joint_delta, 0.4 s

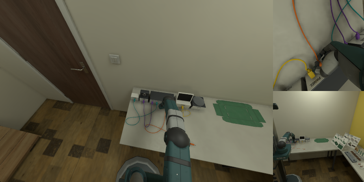R joints -86 81 45 38 -110, 145 707 26, 59 38 -71, -76 -5 -65, 1, tips 18 31 107, 19 51 108, 7 43 75. Torso joints 735. Base. Head 100 54. Camera -73 245 877, -10 58 -81, 98 17 0

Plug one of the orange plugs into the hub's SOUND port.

R500500499501500499t501513494i502490493m500500497 B500500500
